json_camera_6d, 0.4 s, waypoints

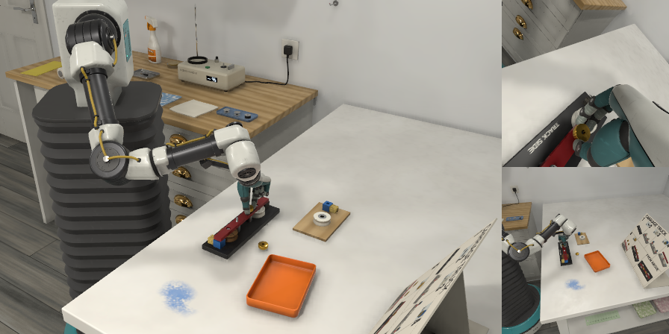R -6 107 1421, 0 88 47, 25 -46 85, 17, tips 14 30 124, 24 62 125, 5 62 125, -10 43 56, -22 42 51. Base. Camera 825, 1 -88 -47
{"arm": {"position": [-0.006, 0.107, 1.421], "rotation": [-0.967, -0.123, 0.222, 0.253, -0.457, 0.853], "gripper": 0.017, "thumb": [0.014, 0.030, 0.124], "index": [0.024, 0.062, 0.125], "middle": [0.005, 0.062, 0.125], "ring": [-0.010, 0.043, 0.056], "little": [-0.022, 0.042, 0.051]}, "base": [0.000, 0.000, 0.000]}

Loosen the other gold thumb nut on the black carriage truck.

{"arm": {"position": [-0.006, 0.108, 1.420], "rotation": [-0.998, 0.022, -0.056, -0.060, -0.474, 0.878], "gripper": 0.002, "thumb": [0.015, 0.056, 0.113], "index": [0.022, 0.049, 0.120], "middle": [0.005, 0.047, 0.118], "ring": [-0.010, 0.043, 0.056], "little": [-0.021, 0.042, 0.051]}, "base": [0.000, 0.000, 0.000]}
